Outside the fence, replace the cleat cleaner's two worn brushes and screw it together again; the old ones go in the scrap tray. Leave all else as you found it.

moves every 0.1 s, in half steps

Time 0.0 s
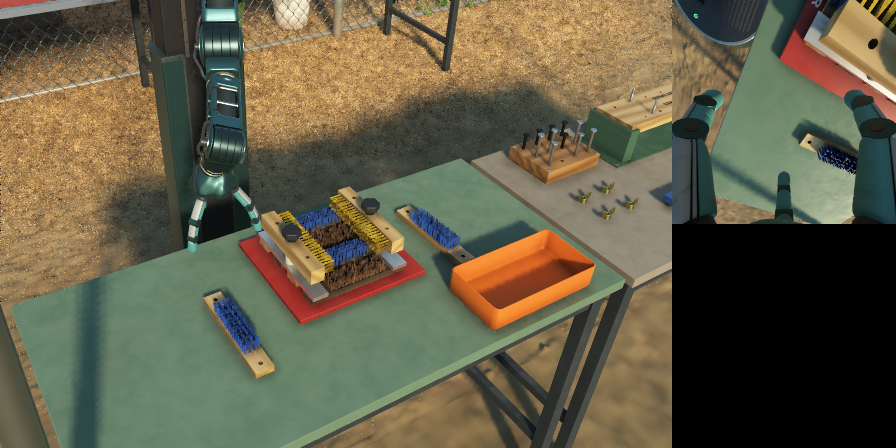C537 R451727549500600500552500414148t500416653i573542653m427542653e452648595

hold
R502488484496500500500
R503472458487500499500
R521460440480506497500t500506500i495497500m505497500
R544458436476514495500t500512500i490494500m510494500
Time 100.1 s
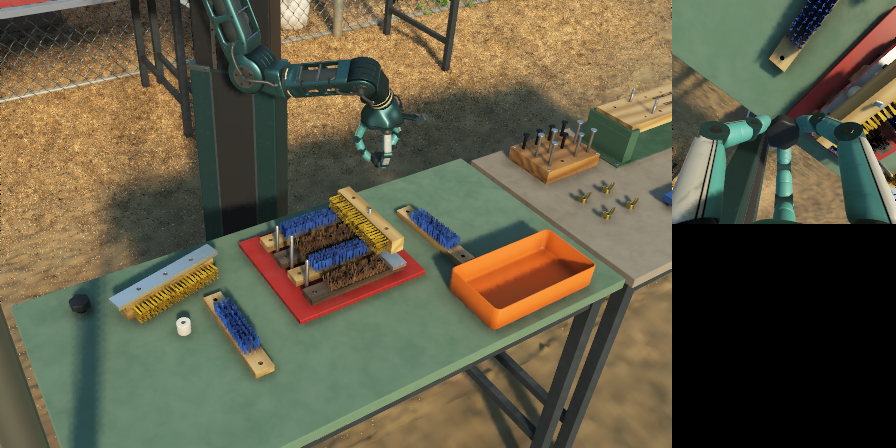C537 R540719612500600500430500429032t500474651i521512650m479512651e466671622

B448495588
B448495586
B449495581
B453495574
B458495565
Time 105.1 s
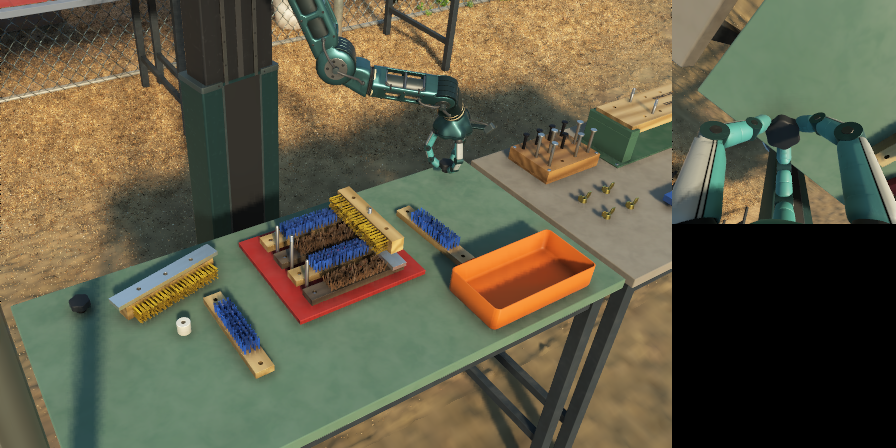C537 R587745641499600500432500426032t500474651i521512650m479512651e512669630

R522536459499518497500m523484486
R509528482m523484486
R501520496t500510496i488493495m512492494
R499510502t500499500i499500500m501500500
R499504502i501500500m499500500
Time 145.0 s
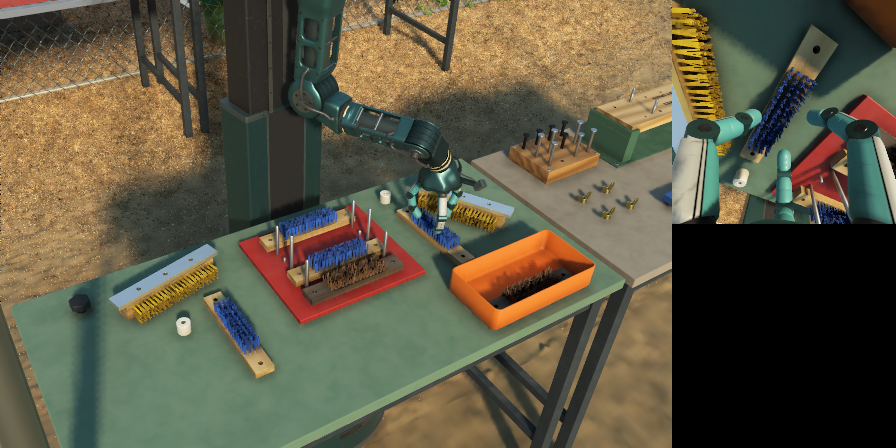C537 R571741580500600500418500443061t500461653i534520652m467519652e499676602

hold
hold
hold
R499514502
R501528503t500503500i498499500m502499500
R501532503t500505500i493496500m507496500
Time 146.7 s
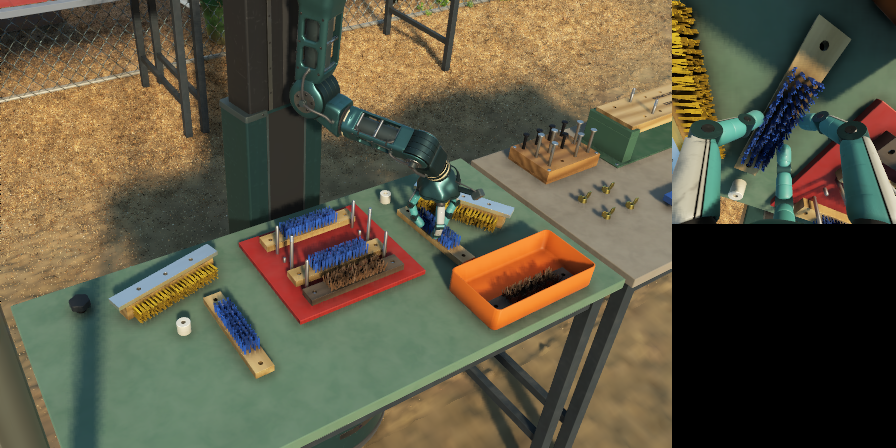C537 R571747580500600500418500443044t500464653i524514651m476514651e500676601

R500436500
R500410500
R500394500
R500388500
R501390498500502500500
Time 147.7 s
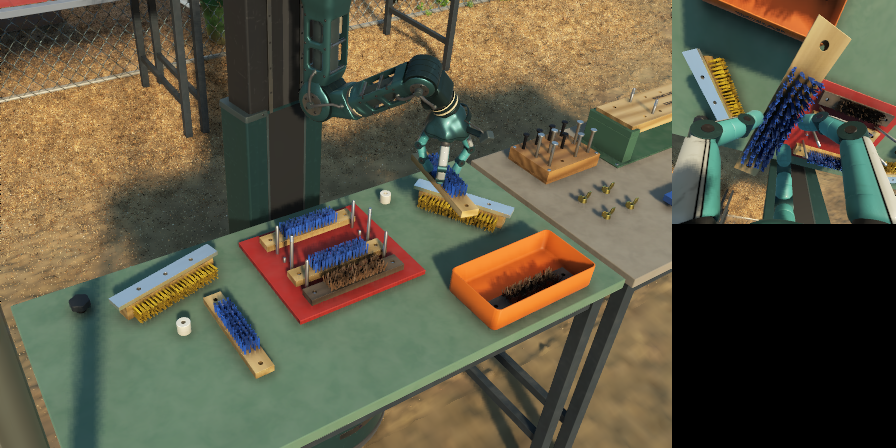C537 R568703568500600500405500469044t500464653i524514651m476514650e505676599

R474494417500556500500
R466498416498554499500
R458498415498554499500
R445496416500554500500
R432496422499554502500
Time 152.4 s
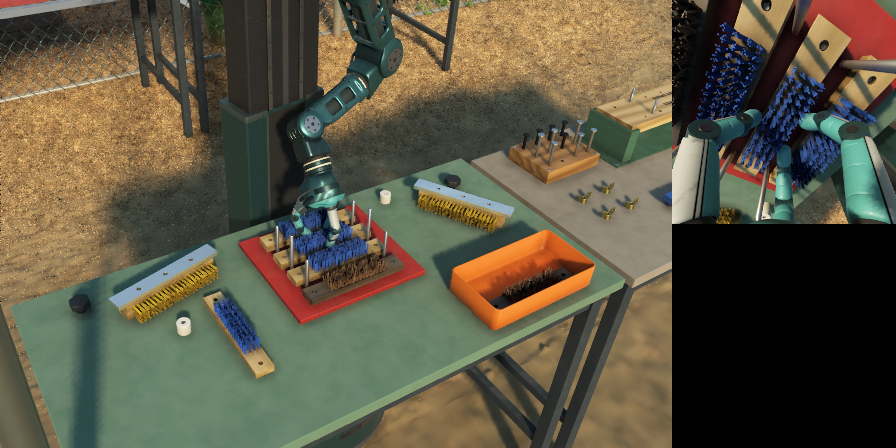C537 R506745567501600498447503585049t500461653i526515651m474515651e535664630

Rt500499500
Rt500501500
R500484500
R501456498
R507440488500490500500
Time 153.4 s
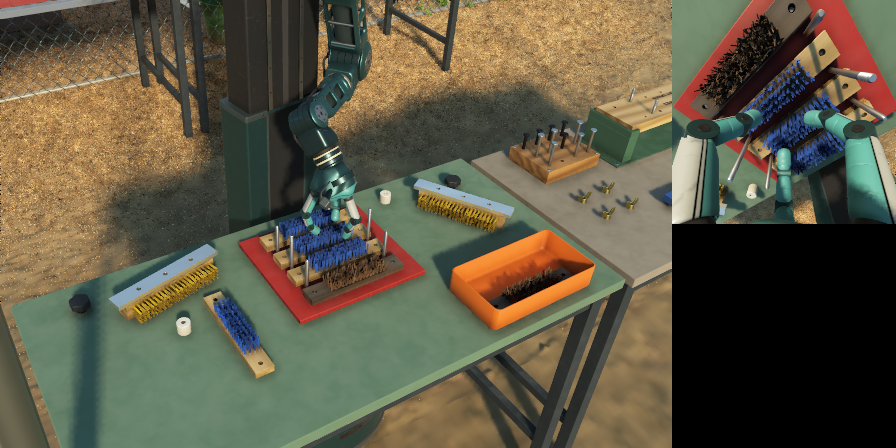C537 R512732556501600499421502561057t500462652i531518652m469518652e517669630

R536514445502448501500
R534514445502450501500
R534512447500450500500
R534512447500448500500
R530512450500452500500
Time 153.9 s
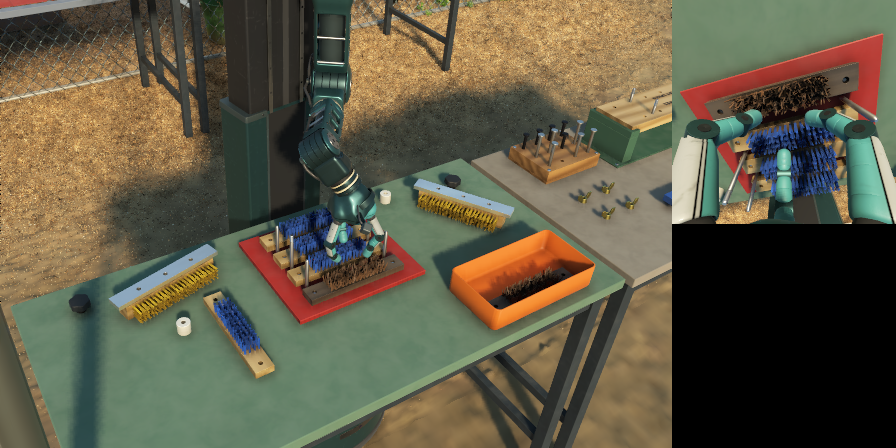C537 R522736541500600500401500517058t500462652i532518652m467519652e508675610

R526510456500460500500
R518506470501474498500
R510502487501488498500
hold
hold
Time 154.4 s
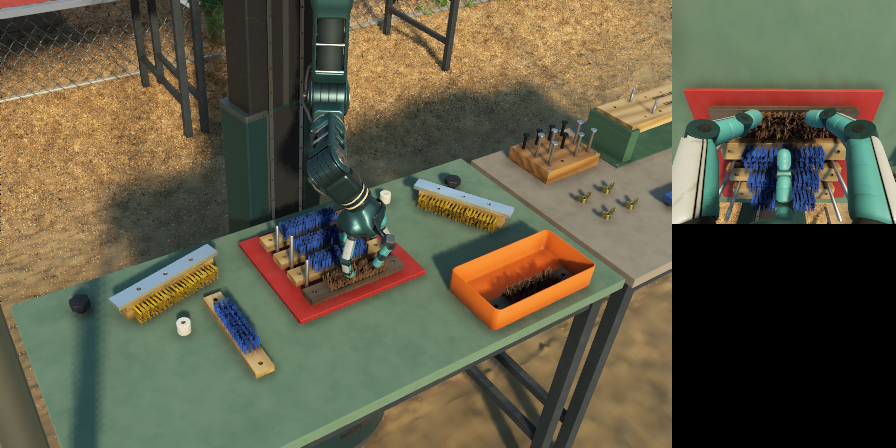C537 R526738535500600500400500496058t500462652i532518652m467519652e507676600

hold
hold
hold
hold
R499518502
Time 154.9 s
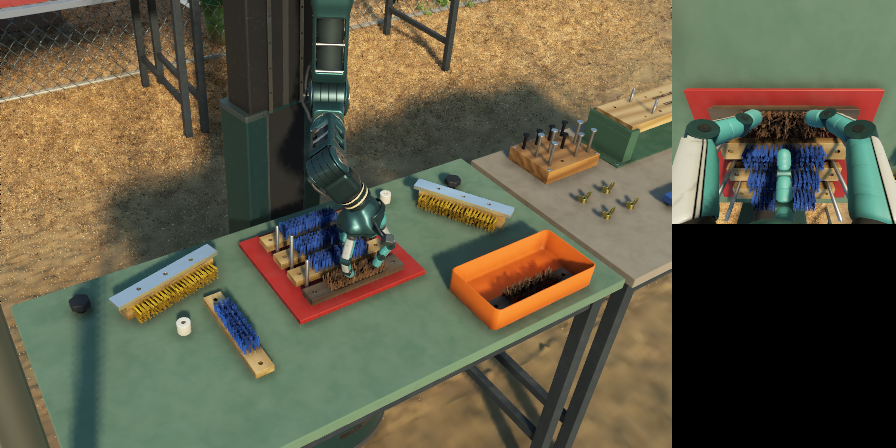C537 R526738535500600500400500496058t500462652i532518652m467519652e507676600

R499532502499500502500t500502500i499499500m502499500
R499534502t500504500i497498500m504498500
R500528500
R500516500t500504500i497498500m504498500
R500506500t500504500i501501500m500500501
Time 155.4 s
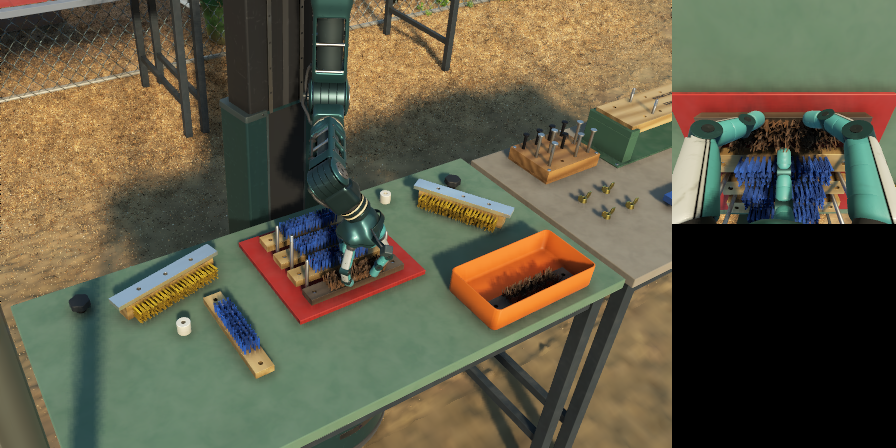C537 R526745535499600500400499496053t500465652i530517652m470518653e507676600

Rm500500499
Rt500504500m500500499
Rt500502499i496497499m506497498
Rt500505498i491495498m510494497
Rt500508497i488493497m513492496
hold
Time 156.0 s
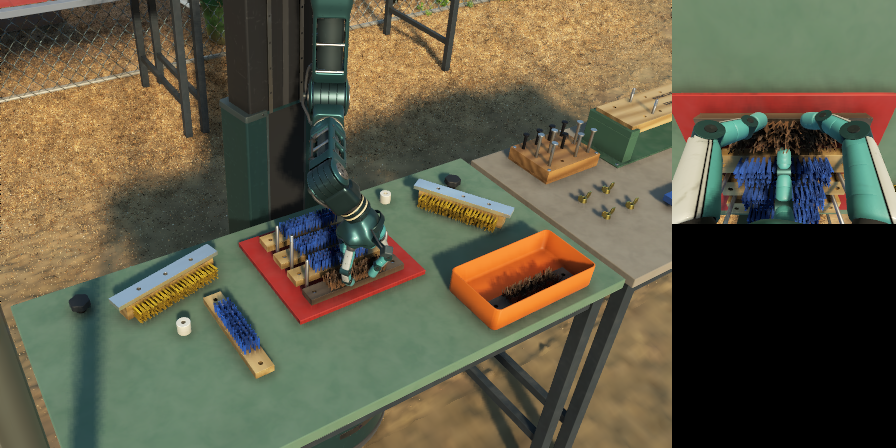C537 R526745535499600500400499497047t500469651i526515651m470517652e507676600

hold
hold
R500494500
R500486500502500501500
R501466498
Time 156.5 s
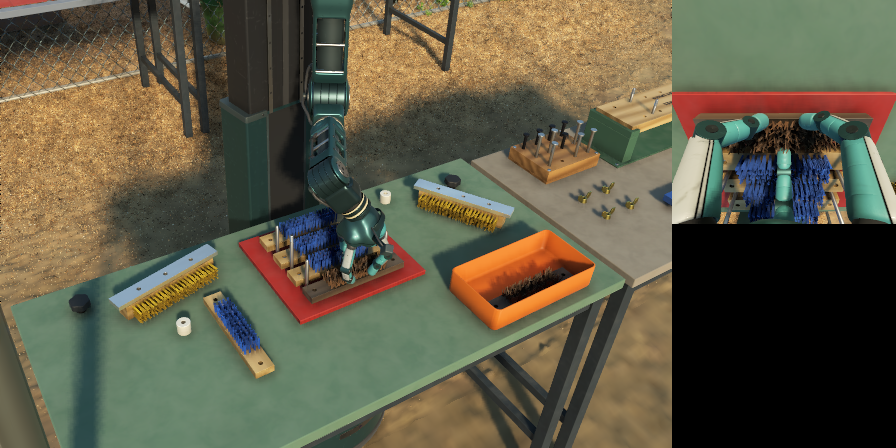C537 R526743535499600501400499496046t500471651i525515651m469518652e507676599

R501448498
R500442500
R499446502
R500466500
hold
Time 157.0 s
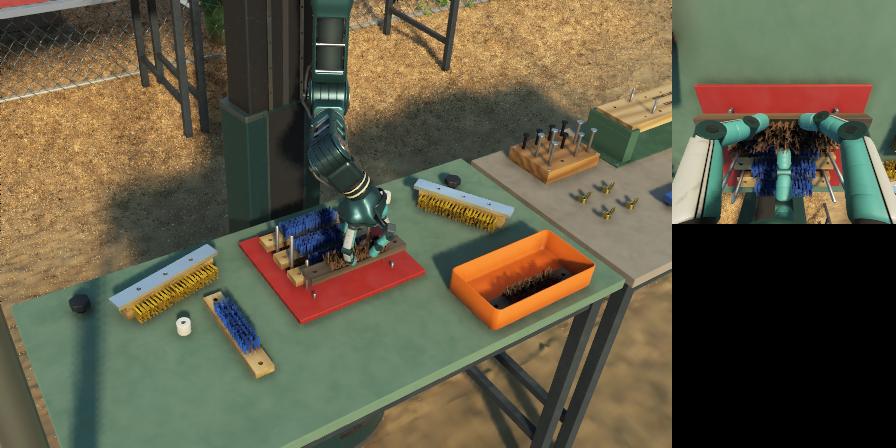C537 R526731535499600500400499496045t500471651i525514651m469518652e507676600

hold
hold
hold
R500498500
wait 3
R529498503
R559498503
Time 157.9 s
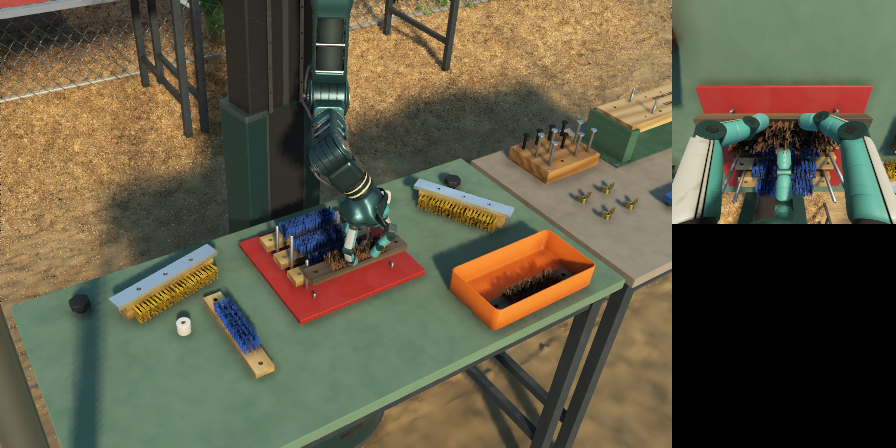C537 R528731535499600501400499497045t500471651i525514651m469518652e507676600

R583498507
R593498508
R600498509502500501500
R601496509
R600496507
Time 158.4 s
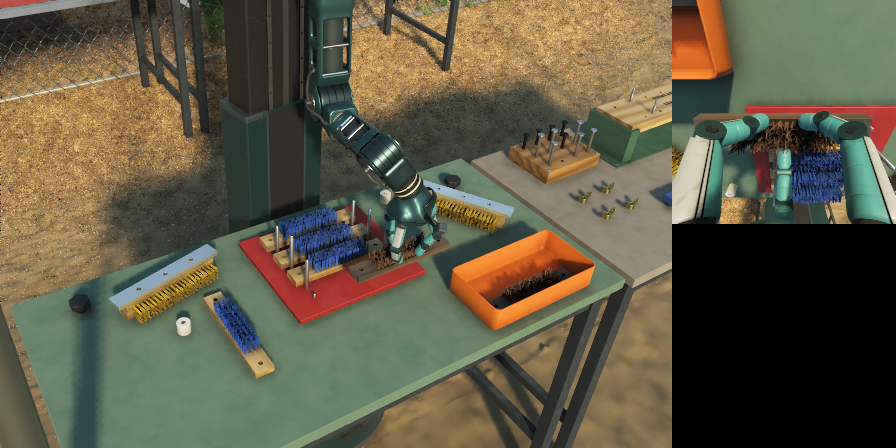C537 R549731537498600501400498496045t500471651i525514651m469518652e508676595

R600496507
R600496507
R600496509
R600496509
R600496509500500500500
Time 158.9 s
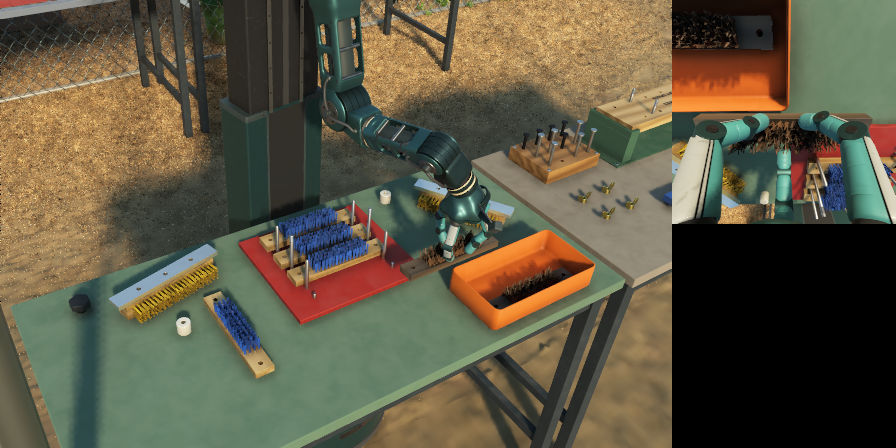C537 R579730539498600501400498496045t500471651i525514651m469518652e518675586

R600496507502500501500
R600496507
R598496506
R595496509
R583496507
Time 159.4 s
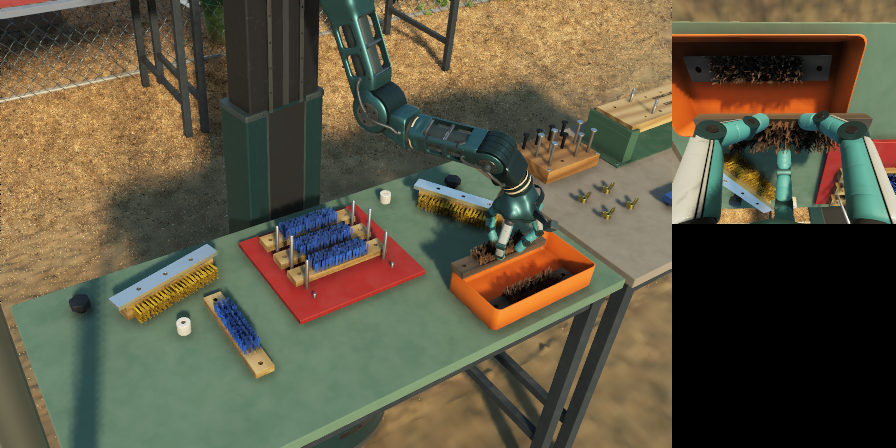C537 R605729541497600502400497496045t500471651i525514651m469518652e536669577

R566496506
R537496504
hold
hold
hold
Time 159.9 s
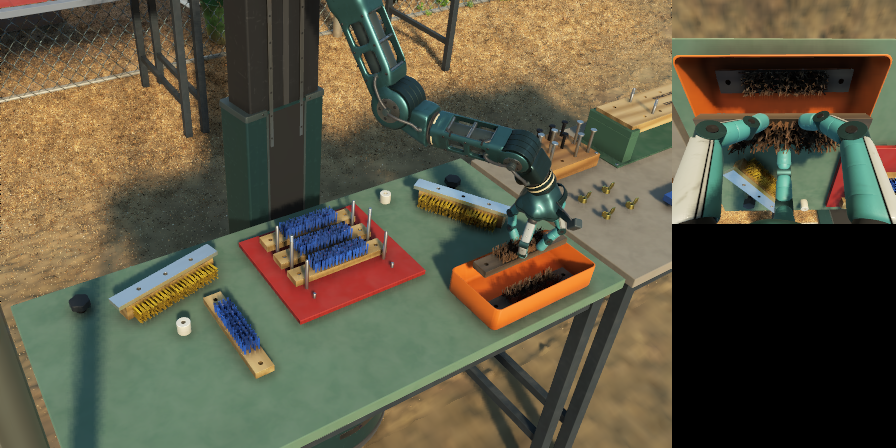C537 R614729542497600502400497496045t500471651i525514651m469518652e543666575

hold
R498520499
R500542500
R500554500
R500554500
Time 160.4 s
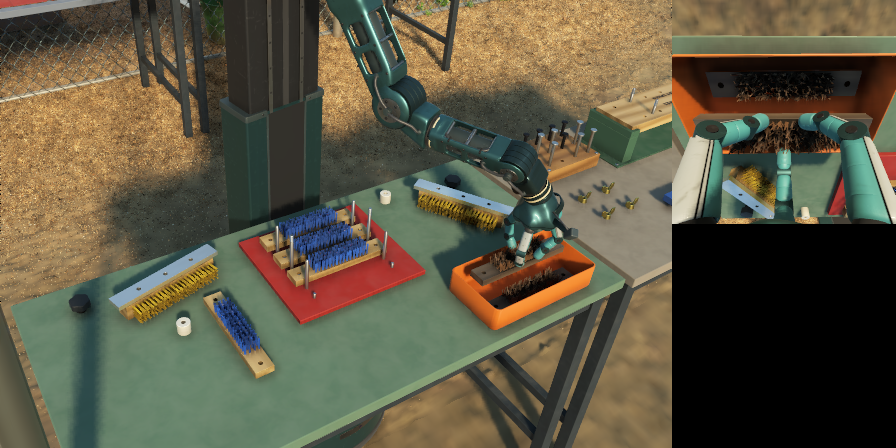C537 R614735542497600502400497496045t500471651i525514651m469518652e543665574

R498550499
R500544500
R500534500
R499524502
Rt500502500i497498499m510494498
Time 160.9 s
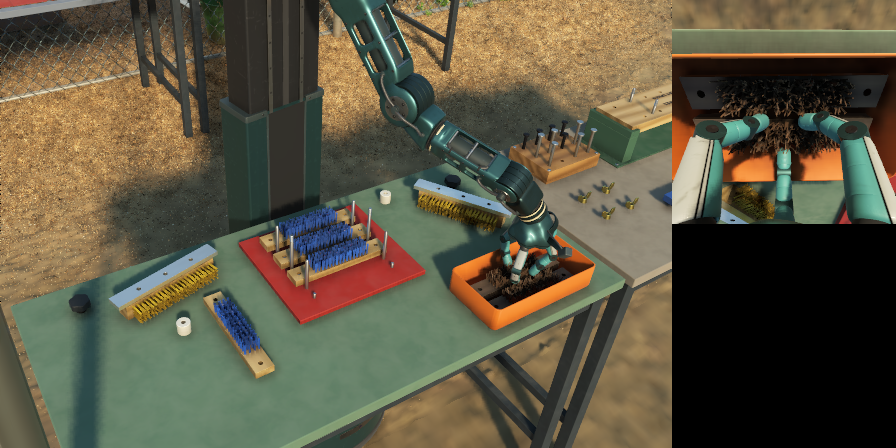C537 R614746542497600502400497496045t500471651i525514651m469518652e547663572

R498504506t500496501i503502501m503498499
Rt500492501i507504501m499501499
Rt500492501i508504501m499501499
Rt500493501i507504501
Ri505503501
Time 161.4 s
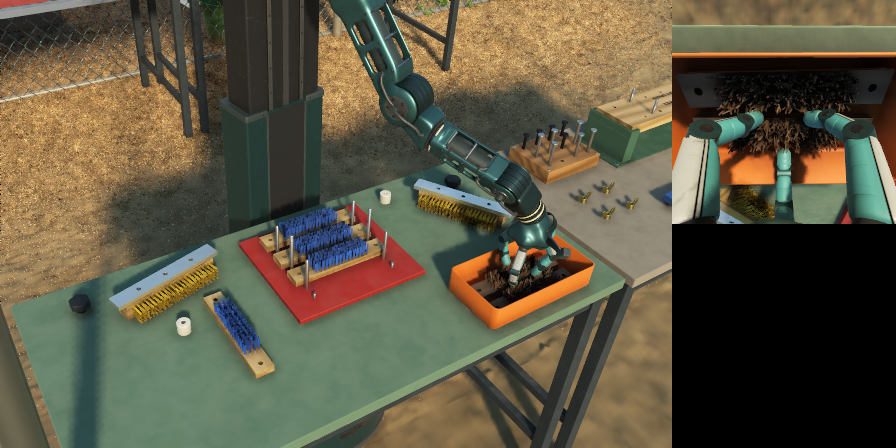C537 R614748543497600502400497496057t500463652i532518652m468518652e546663573

Rt500499500i502501500m498501500
Rt500501500i499500500m498501501
hold
Rm500500501
hold
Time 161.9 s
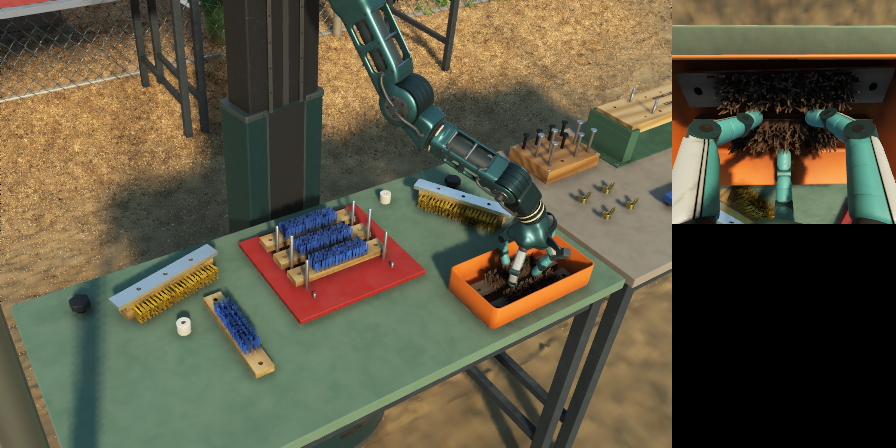C537 R614748543497600502400497496059t500462653i533519653m467519653e546663573

R500492500
R498464499
R489438496502502501500t500499500i501501500m499500499
R462432487500510500500
R431444480500520500500
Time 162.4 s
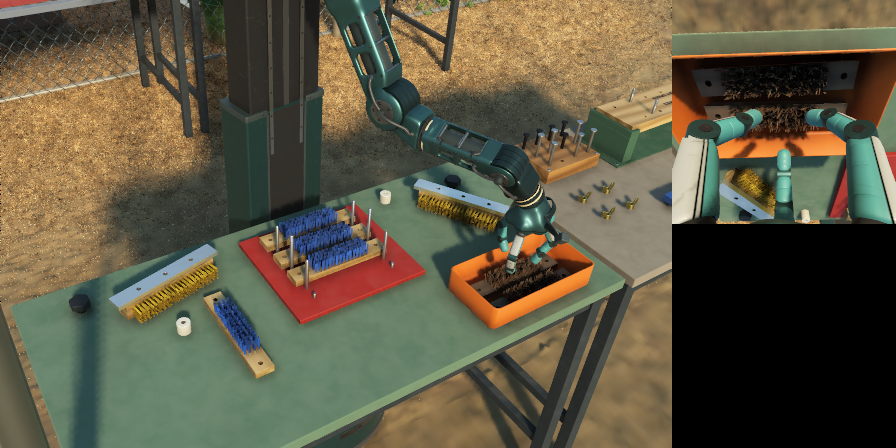C537 R609736541498600502400498501060t500462653i533519653m467519652e540667576

R407470475500528500500
R396492468500530500500
R393506467499532502500
R395508468499532502500
R394506470499532502500
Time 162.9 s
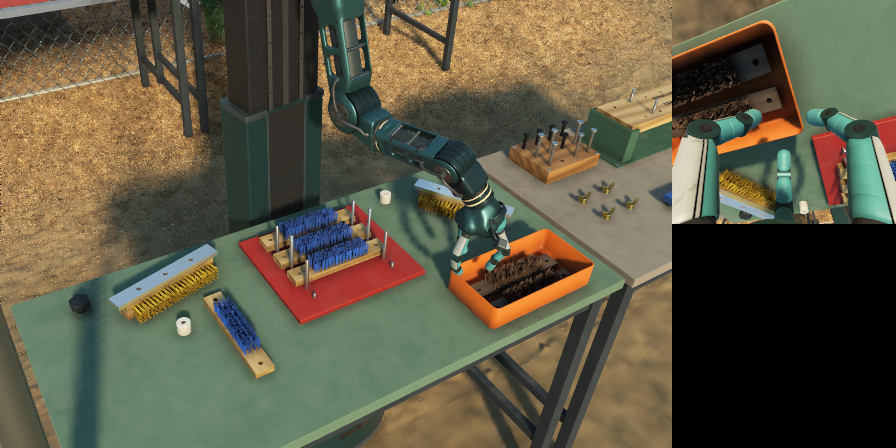C537 R581734533499600503404498529060t500462653i533519653m467519652e521674583

R395506468500532500500
R395506468500530500500
R395506468499530502500
R394506470499532502500
R396506468497532501500
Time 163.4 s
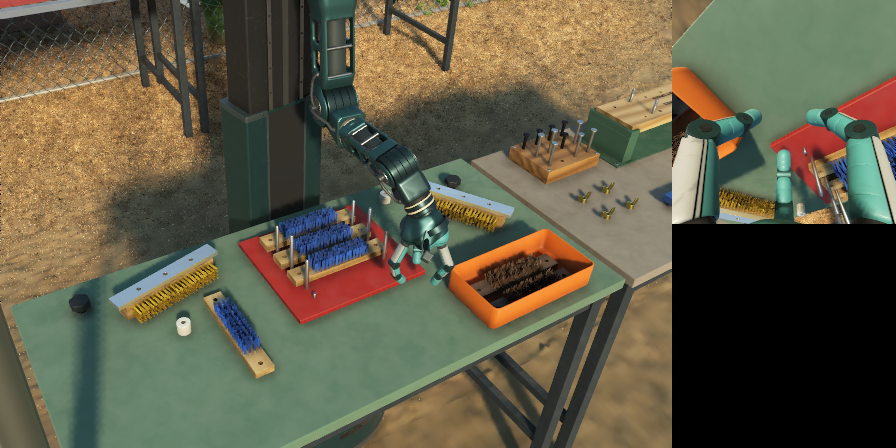C537 R553735524501600503417499556060t500462653i533519653m466519652e510676591

R396504468497530501500
R395504468499530504500
R395506468499532504500
R395506468499532502500
R395506468499532502500
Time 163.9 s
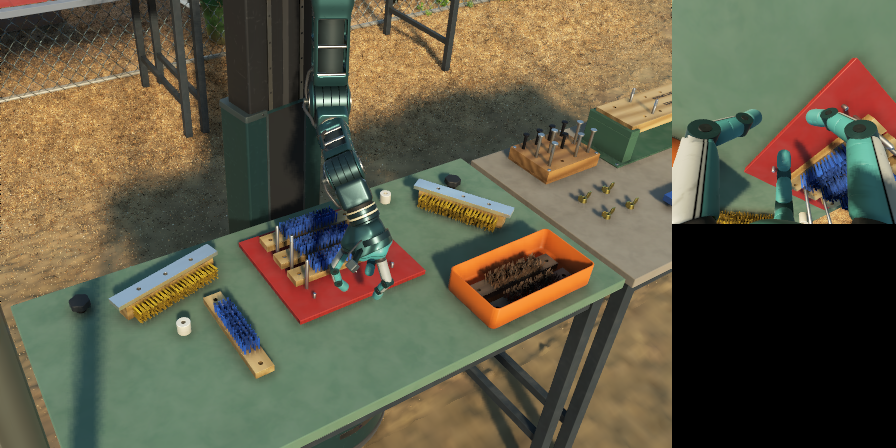C537 R525736516501600502436499577060t500462653i533519653m466519652e508676594

R395506468499530502500
R395506468499530502500
R395504466499532502500
R395504466499532504500
R395504468499530504500
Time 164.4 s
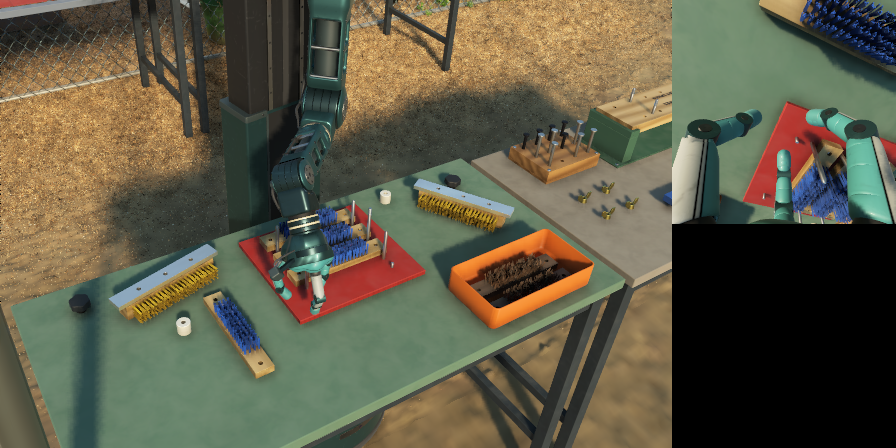C537 R497738507501600501461499592060t500462653i533519653m466519652e505676588

R395504468499530502500
R395504468499532502500
R396506468499532502500
R400506470499530502500
R416510474499526502500
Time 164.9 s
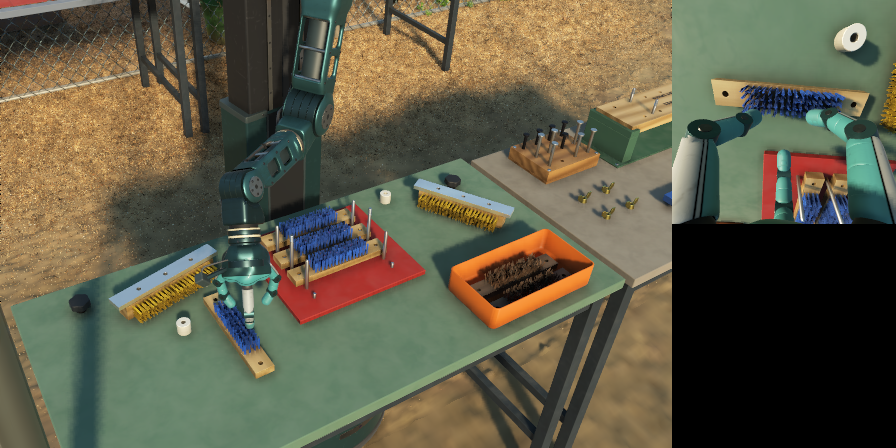C537 R472739500501600501486499599060t500461653i533519653m466519652e497673576

R437512480499518502500
R468508490499510502500
R490502498
hold
hold
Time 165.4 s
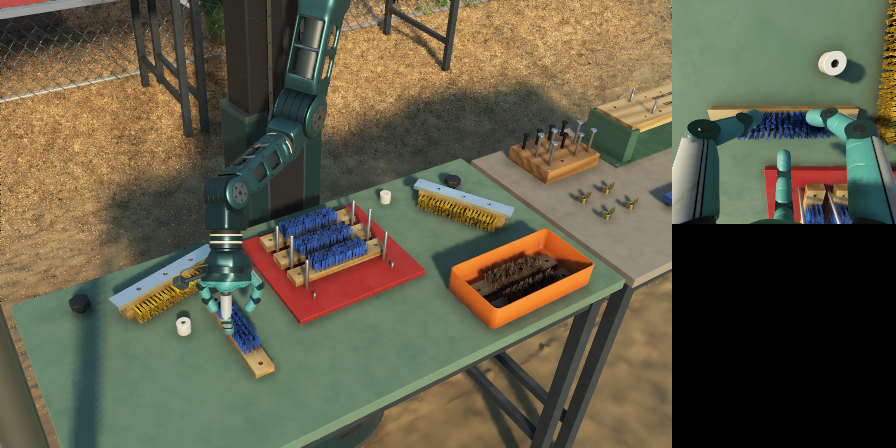C537 R463741497500600500495500600060t500461653i533519653m466519652e493671571

hold
hold
hold
R503516499
R504532500t500503500i497499500m502499500
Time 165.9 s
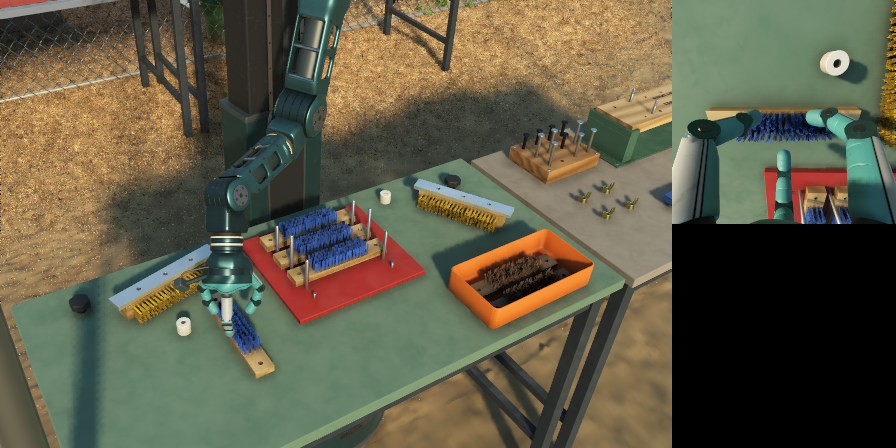C537 R464743497500600500495500600060t500462653i533519653m467519652e493671571

R502534501t500505500i496497500m507496500
R500526500t500505500m508495500
R500514500t500505500i496497500m504498500
Rt500500499i495497500m499501500
Rt500499500
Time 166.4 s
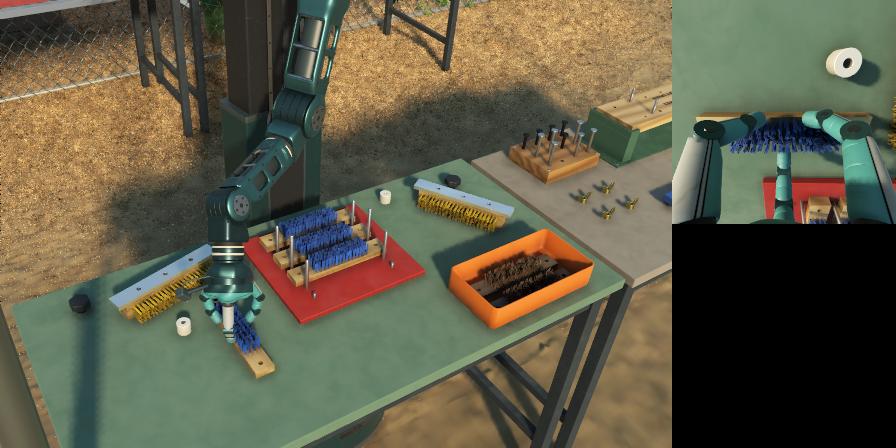C537 R464748497500600500495500600052t500466652i528516653m469518653e493671570

Rt500503499i497498499m505497499
Rt500507498i494497497m510494497
Rt500511497i490494496m514492496
R500500500
hold
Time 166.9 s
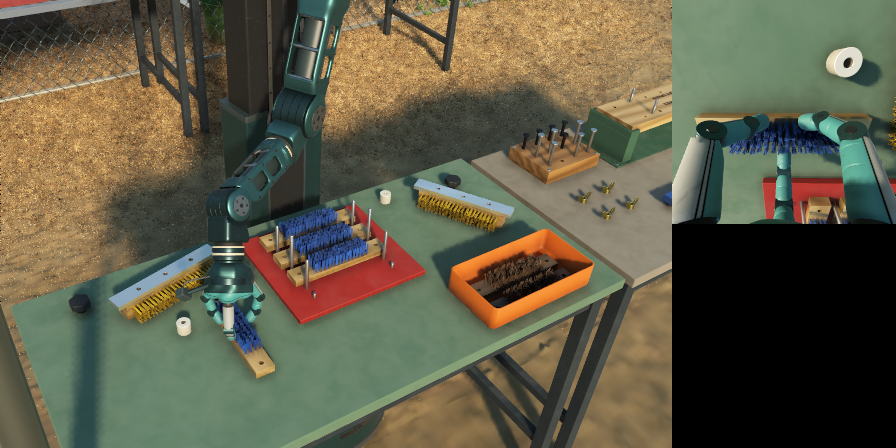C537 R464748497500600500495500600045t500471651i524514651m469518653e493671570

R500494500
R500468500
R500436500498498499500
R506410502498494499500
R517402511500488500500
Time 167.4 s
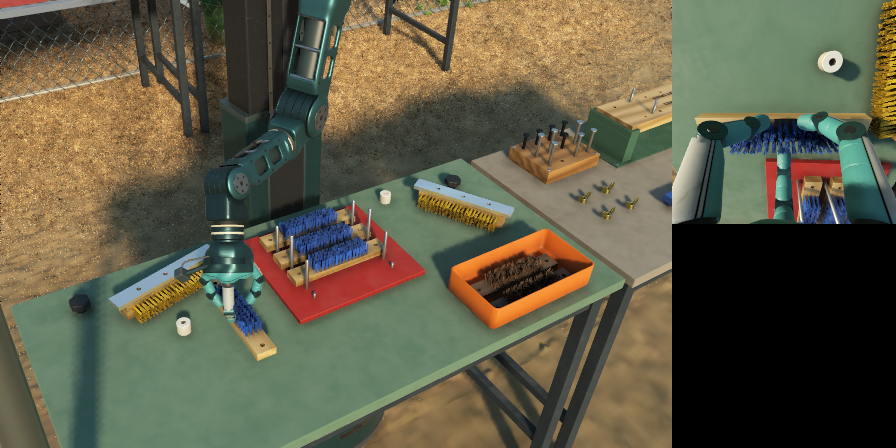C537 R464733497500600499492501600044t500472651i524514651m469518653e494672573

R540420524502472501500
R563448537503456499500
R575472544503448499500
R579484546501444498500
R578490547501444498500
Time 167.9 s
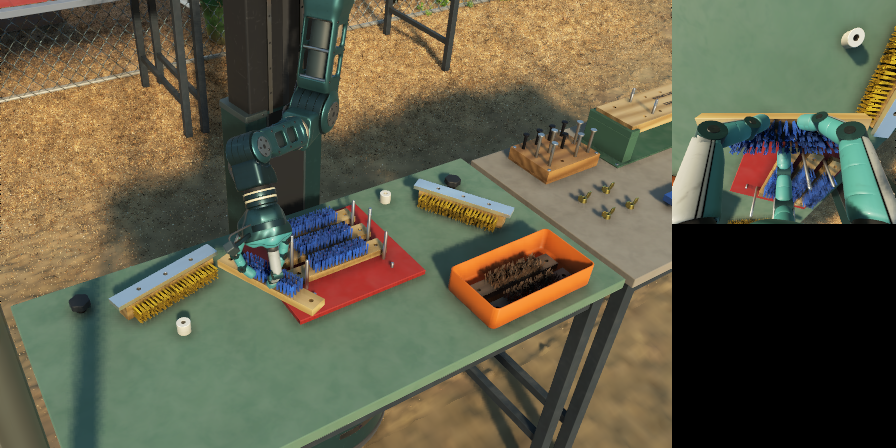C537 R482723508500600500452500588044t500472651i523514651m469518653e500675582

R578492547501444498500
R579492546503444499500
R579492546503444499500
R577492545503444499500
R577492545503444499500
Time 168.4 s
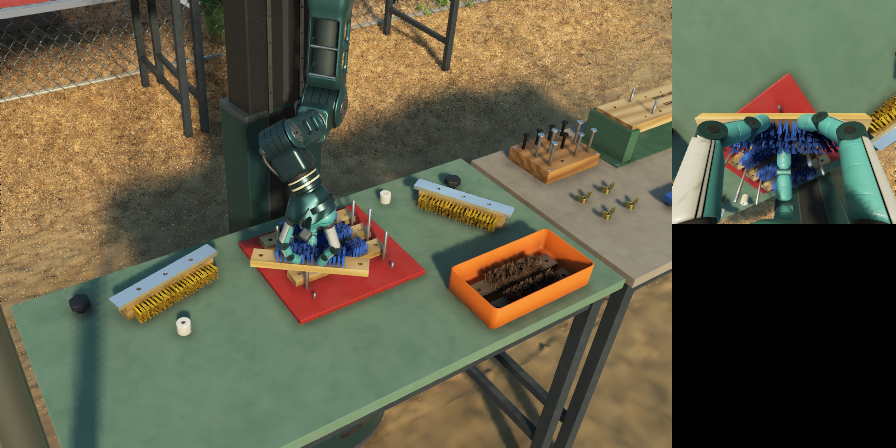C537 R503720520499600501415499552044t500472651i523514651m469518653e505676590

R577492545503444499500
R578492547503444499500
R578496547501446498500
R575508544501448498500
R558544533503460499500
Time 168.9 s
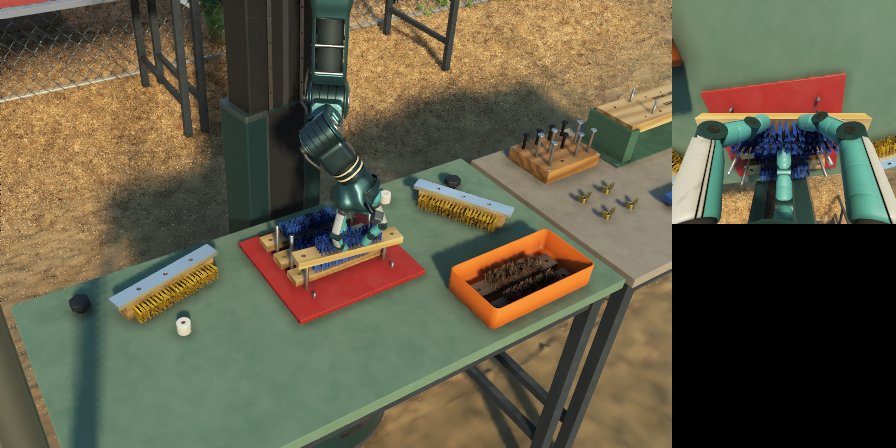C537 R521720531499600501400498509044t500472651i523514651m469518653e507676597

R536578523503474499500
R517586511501486498500
R506572502
R500542500
hold
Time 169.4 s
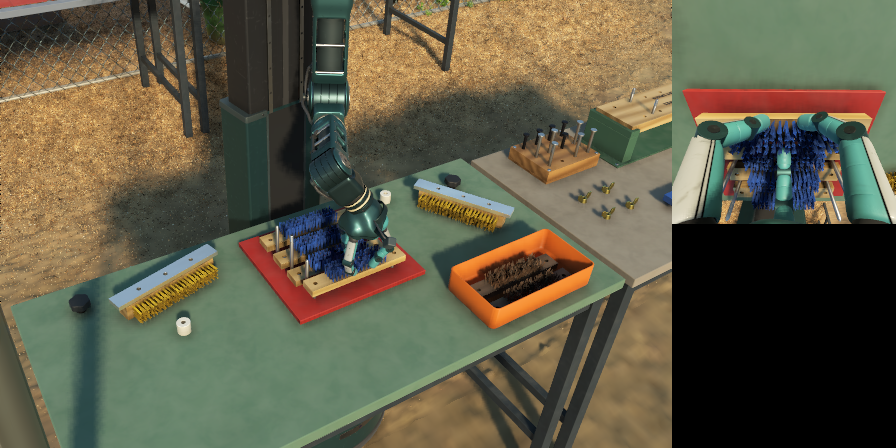C537 R526738534499600502400499496044t500472651i523514651m469518653e507676598

hold
hold
hold
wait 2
R501504498503500503500
R501508498505500504500
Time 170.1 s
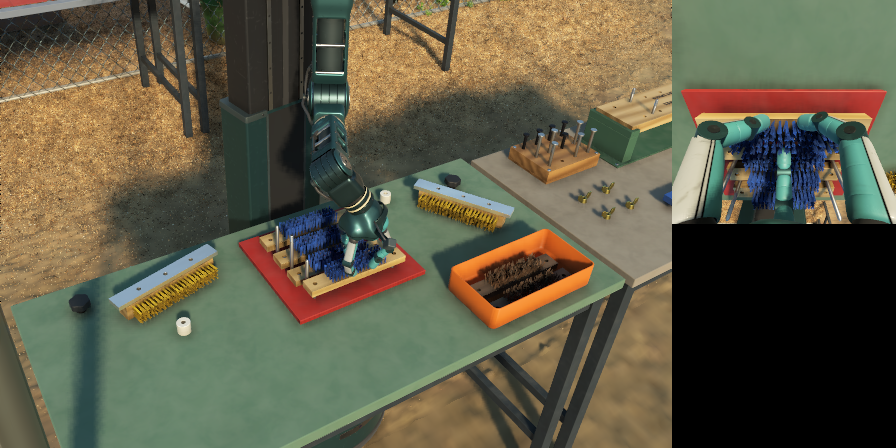C537 R526739534498600503400498496044t500472651i523514651m469518653e507676598

R501508498
R500508500
R500510500
R499512502
R500510500
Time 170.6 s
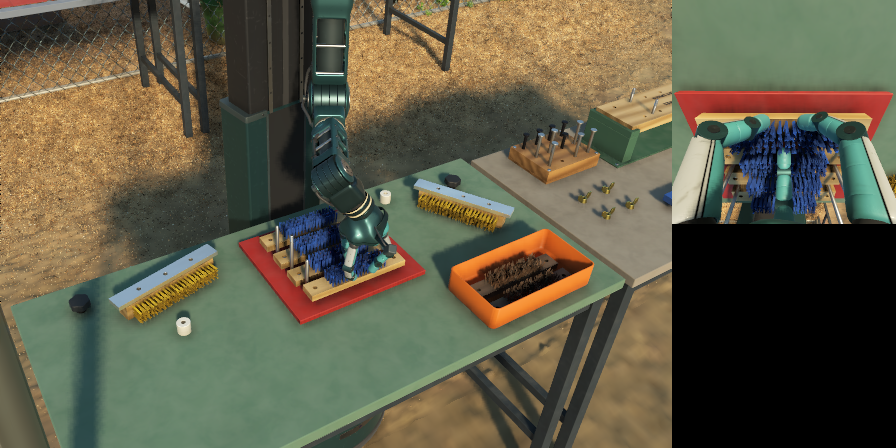C537 R526741534497600504400497496044t500472651i523514651m469518653e507676597

R500508500
hold
hold
hold
R500502500
R500508500
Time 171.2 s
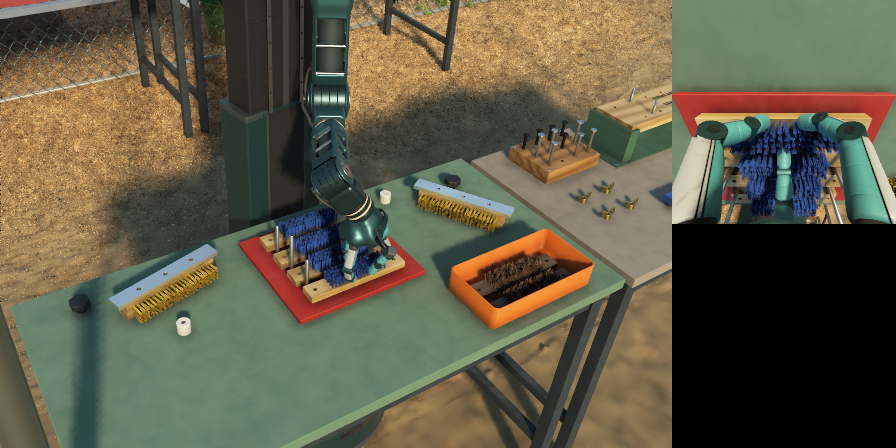C537 R526743534497600504400497496044t500472651i523514651m469518653e507676597

R500510500
R498510499t500504499
R497506503t500501500i498499499m510494497
R498500506t500494501i505503501m504498499
Rt500490501i509505501m499501499
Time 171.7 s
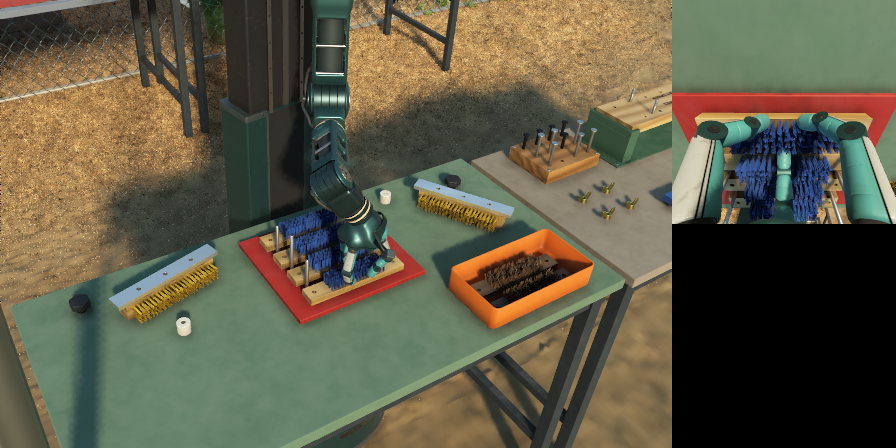C537 R526744534497600504400498496045t500471651i524514651m468518653e507676597

Rt500489501i510506501m498501499
Rt500492501i508505501
R500500500t500497501i504502501
R500496500i501500500
R500474500t500501500
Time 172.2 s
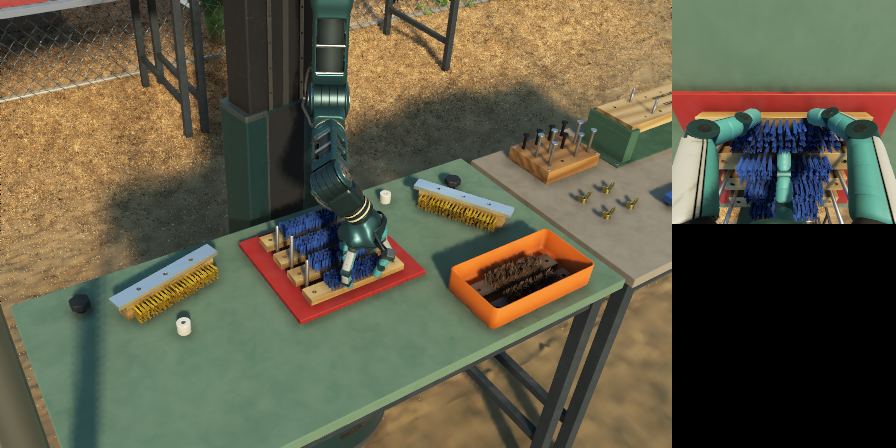C537 R526744535497600504400497496062t500460653i534520653m467519652e507676597

R503450497
R518438486500508500500
R537440471498516499500t500499499i501501500m498501500
R557464458497522501500t500499500
R572492448498526499500
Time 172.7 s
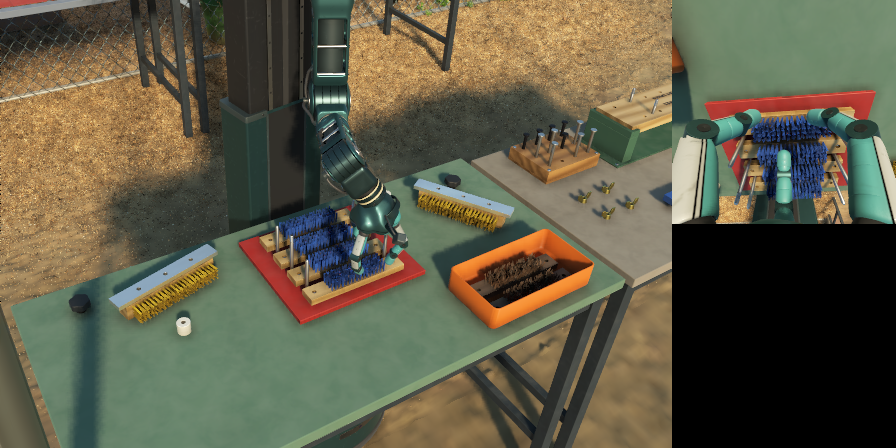C537 R531732531498600503400498504062t500461652i534520652m466520652e508676594

R577506444498530499500
R575510445496530499500
R563508454496524499500
R548506465496518499500
R527504480498510499500
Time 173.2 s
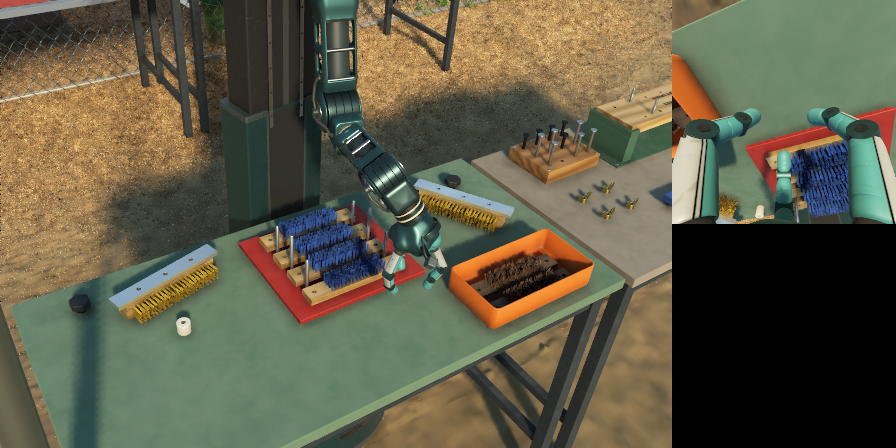C537 R551733517498600502404498529064t500460653i535520652m465520652e512675583

hold
R500500500
hold
hold
hold
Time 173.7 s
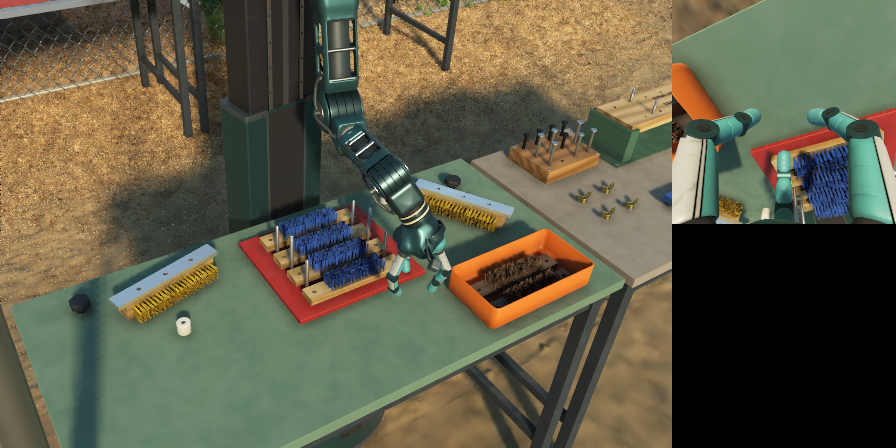C537 R552733516498600502405498530064t500460653i535520652m465520652e513675582

B498500503
B495500511
B489500524
B483499537
R500498504 B478499549
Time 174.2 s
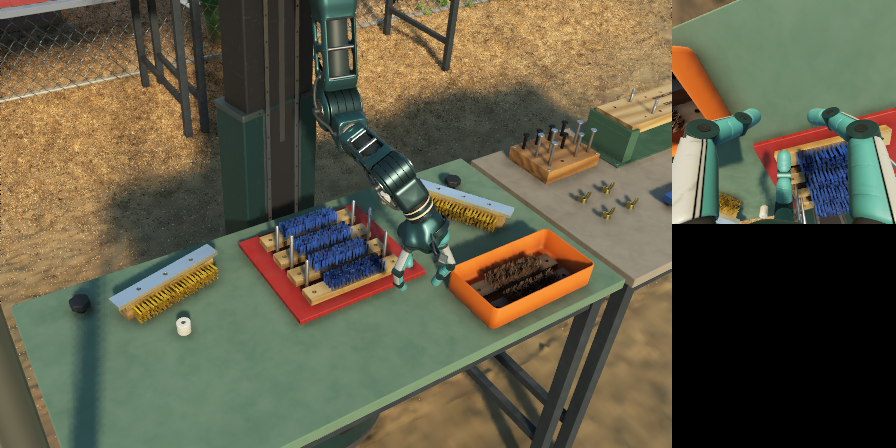C537 R555734522498600502403498524064t500460653i535520652m465520652e512675586

B474499558
B470498565
B468498572
B466498576
B465497577
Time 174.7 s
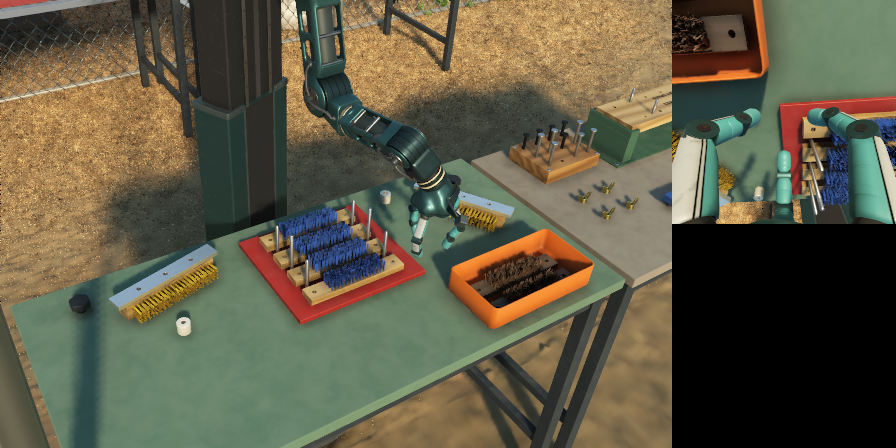C537 R563733551498600501400498500064t500460653i535520652m465520652e506675602

B464497578
B466497574
B468498569
B471498563
B475498555
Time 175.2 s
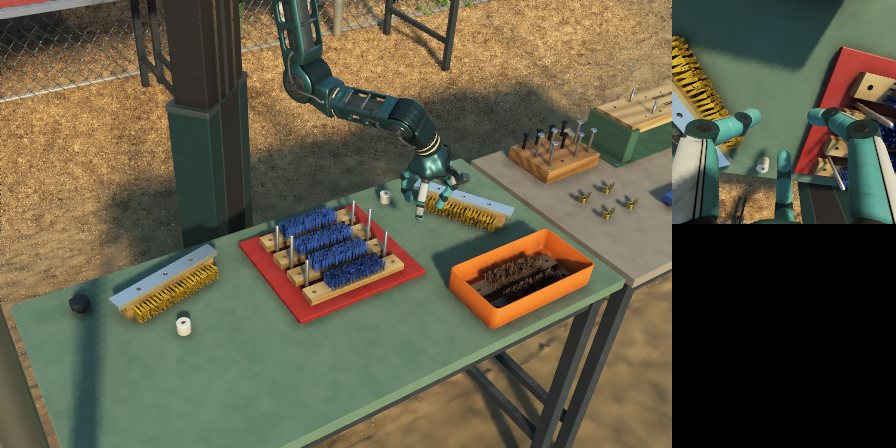C537 R563733584498600500404498473064t500460653i535520652m465520652e494675617

B479499545
B484499533
R501500498 B490499522
B496499511
hold
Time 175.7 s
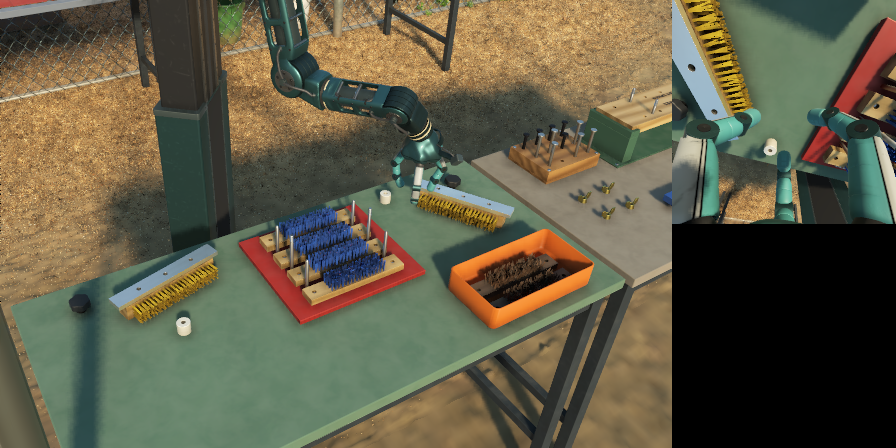C537 R560733597498600500407498462064t500460653i535520652m465520652e488675622

R503502497
hold
hold
hold
R525504514500508500500
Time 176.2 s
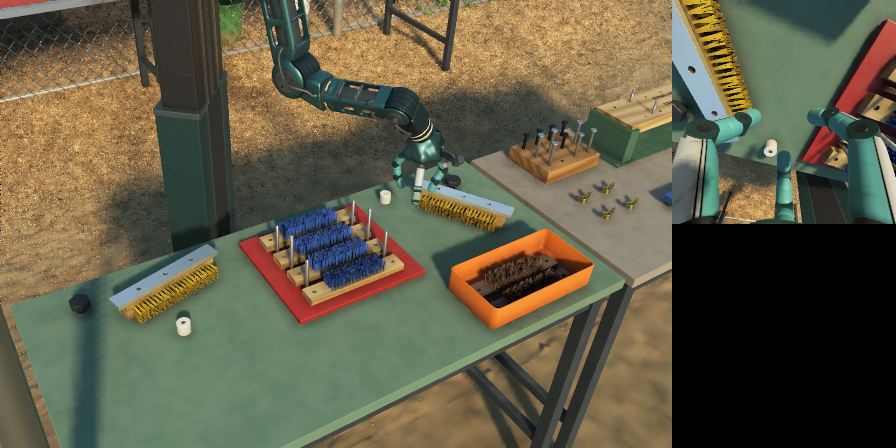C537 R561733596498600500407498462064t500460653i535520652m465520652e489675622

R554510525498516499500
R576516536498524499500
R587518540498528499500
R592518544497528497500
R588516543497526497500
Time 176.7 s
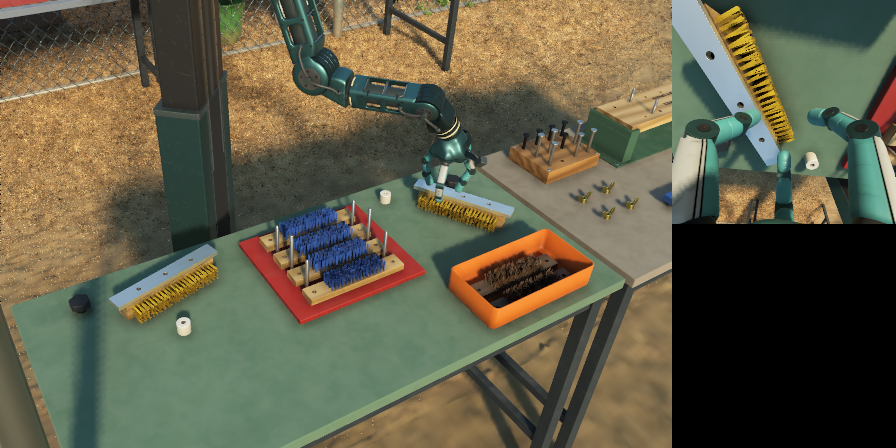C537 R581737605498600499402498483064t500460653i535520652m465520652e502672622

R575514538499524497500
R559510529499520497500
R533506515
hold
hold
